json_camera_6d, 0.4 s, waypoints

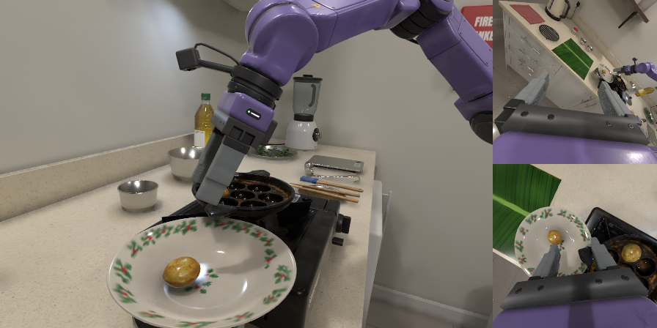R -53 26 386, -45 88 13, -26 -27 93, 60. L 420 26 -177, -91 30 28, 2 -65 76, 94. Camera 319, 5 -96 -26
{"right": {"position": [-0.053, 0.026, 0.386], "rotation": [-0.853, -0.389, -0.348, -0.256, -0.269, 0.929], "gripper": 0.060}, "left": {"position": [0.420, 0.026, -0.177], "rotation": [-0.407, -0.704, -0.582, 0.024, -0.645, 0.764], "gripper": 0.094}}

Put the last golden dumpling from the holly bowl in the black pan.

{"right": {"position": [-0.055, 0.060, 0.334], "rotation": [-0.791, -0.354, -0.499, -0.427, -0.263, 0.865], "gripper": 0.060}, "left": {"position": [0.420, 0.026, -0.177], "rotation": [-0.407, -0.704, -0.582, 0.024, -0.645, 0.763], "gripper": 0.094}}
